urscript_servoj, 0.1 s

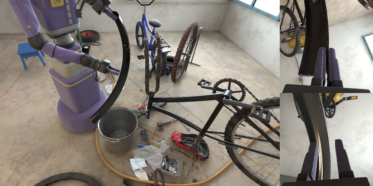R joints 26 12 -61 66 -77 -15 97, 416 41 648, 78 52 -35, -59 79 -16, 26. L joints 119 -11 -114 60 88 -105 -88, 449 15 953, 30 62 -73, -56 73 39, 3. Torso joints 266. Camera 941 -456 1158, -43 59 -68, 79 61 3
servoj([0.4497, 0.2096, -1.0569, 1.1501, -1.3461, -0.2618, 1.6844]) # right
rq_move(156) # right
servoj([2.0705, -0.2003, -1.9839, 1.0443, 1.5294, -1.8369, -1.5285]) # left
rq_move(245) # left
set_torso([0.266])

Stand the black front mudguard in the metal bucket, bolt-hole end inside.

servoj([0.4967, 0.1460, -1.0610, 1.0218, -1.4934, -0.2426, 1.8476]) # right
rq_move(171) # right
servoj([2.0717, -0.2003, -1.9831, 1.0448, 1.5298, -1.8381, -1.5286]) # left
rq_move(255) # left
